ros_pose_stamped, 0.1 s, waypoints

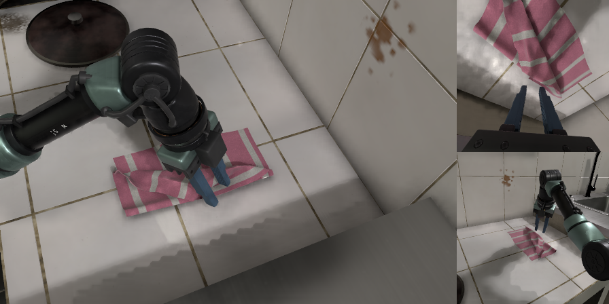R 622 -117 42, 29 -17 -94, 78 62 13, 26. Camera 487 -367 559, 28 49 -83, 92 -39 9
pose: {position: {x: 0.6223, y: -0.1167, z: 0.0417}, orientation: {x: 0.437, y: 0.883, z: -0.010, w: 0.170}}
gripper: {position: 0.0258}

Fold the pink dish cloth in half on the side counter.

pose: {position: {x: 0.6189, y: -0.1185, z: 0.0406}, orientation: {x: 0.484, y: 0.855, z: 0.022, w: 0.184}}
gripper: {position: 0.0239}
